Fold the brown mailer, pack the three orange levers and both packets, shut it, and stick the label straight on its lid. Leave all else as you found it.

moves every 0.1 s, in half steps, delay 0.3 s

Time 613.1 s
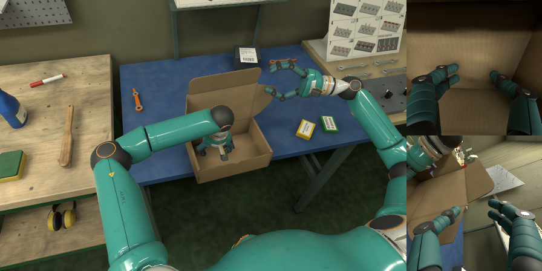C551 R555629408401499514505406533050t500466645i512533646m488533646e650659343 L512688382499598522403504476056t500537645i512464647m488465646e447633335

R460502490506500499500e494492508
R479500491526500495500e495504504
R496498492543500493500 Lt500503501
R503502490552500492500
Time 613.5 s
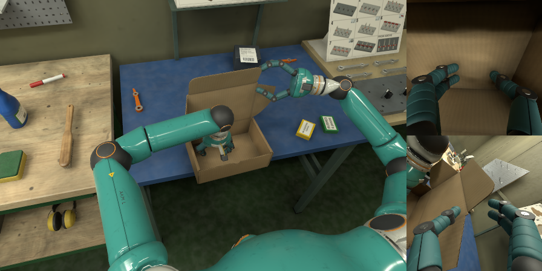C551 R546630407401499514507412548050t500466645i512533646m488533646e648657346 L512688382499598522403505476056t500537645i512464647m488465646e447633335

R503500487553500493500
R504504485552500492500
R503508490550500491500
R499512504544500489500
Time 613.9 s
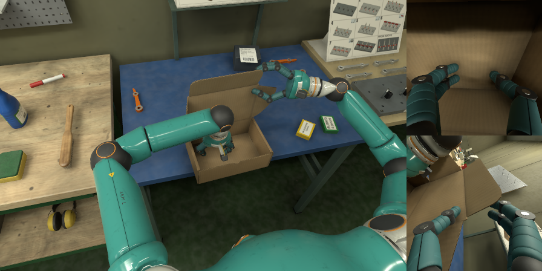C551 R545629405401500514504403523050t500466645i512533646m488533646e647660346 L512688382499598522403504476056t500537645i512464647m488465646e447633335

R494514518534500486500e491494511
R489518527522498484500i500498500e489482517
R491522528514498485500t500497501i500497500e487486517 Li500507500
R493530520513498487500t500495501i500496500
